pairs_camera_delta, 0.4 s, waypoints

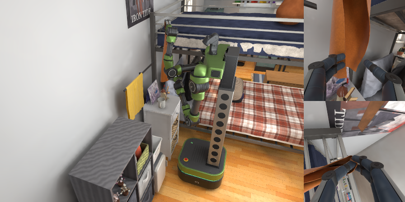R 132 -710 1861, -14 -84 53, 3 -53 -84, 0, tips 0 -5 145, 12 3 147, -12 3 147. L 197 -264 2124, -50 -46 74, 87 -29 40, 43, tips 0 31 145, 12 -30 147, -12 -29 146. Camera 1985, -3 -84 -54

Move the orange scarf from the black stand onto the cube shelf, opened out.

R: position x=+0 y=+0 z=+0 thumb thumb_x=+0 thumb_y=+32 thumb_z=-23 index index_x=+0 index_y=-27 index_z=-16 middle middle_x=+0 middle_y=-27 middle_z=-16 | L: position x=+0 y=+0 z=+0 grip=-10 thumb thumb_x=+0 thumb_y=-5 thumb_z=+0 index index_x=+0 index_y=+5 index_z=+0 middle middle_x=+0 middle_y=+5 middle_z=+0
